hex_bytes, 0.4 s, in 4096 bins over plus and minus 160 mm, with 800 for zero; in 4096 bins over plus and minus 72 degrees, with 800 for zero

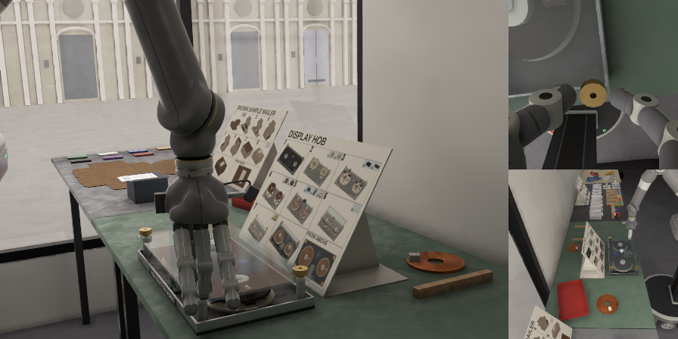R -101 355 899, 0 100 0, 23 0 -97, 32, tips 0 -29 175, 30 124 158, 0 26 178, -30 124 158. Base. Camera 1292, -1 19 98, 100 4 0

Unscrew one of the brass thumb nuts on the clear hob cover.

8028018067FC805D57CA8800800800800800800800800800800800800800800800
